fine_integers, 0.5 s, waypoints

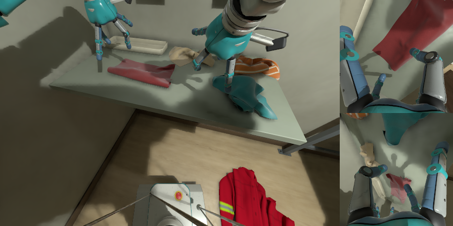R 457 -110 894, 54 2 -84, -40 89 -23, 55, tips 0 -34 123, 92 0 112, 0 34 123, -92 0 112. L 604 188 886, 22 -10 -97, -41 -91 0, 77, tips 0 45 123, 96 0 108, 0 -45 123, -96 0 109. Base. Head 0 52. Camera 152 0 1054, 61 0 -79, 0 -100 0
45659,-11027,89402,-6197,25014,-1533,5473,0,-3406,12349,9216,0,11207,0,3406,12336,-9204,0,11218,60374,18813,88587,30031,-6527,3619,7656,0,4502,12336,9602,0,10818,0,-4494,12314,-9616,0,10865,0,0,0,3,9084

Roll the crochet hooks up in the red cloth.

42987,-12588,89874,-3867,25958,-693,5818,0,-3606,12349,9542,0,10897,0,3555,12335,-9597,0,10850,58569,16753,88548,29004,-11844,2323,9245,0,5393,12339,9575,0,10841,0,-5432,12319,-9636,0,10875,10,1,0,-18,9084
